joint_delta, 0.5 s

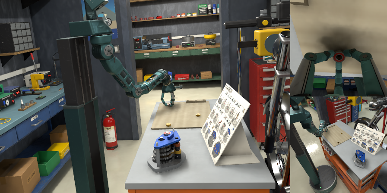R joints -63 29 82 9 -72 166, 306 472 28, 0 0 -100, -23 -97 0, 29, tips 0 -22 151, 20 12 152, -19 11 151. Torso joints 725. Base. Camera 972 -1595 633, -37 90 -24, 93 36 -9

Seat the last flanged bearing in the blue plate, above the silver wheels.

R501513542498446508485t500520490i474485484m526485483 B500500500
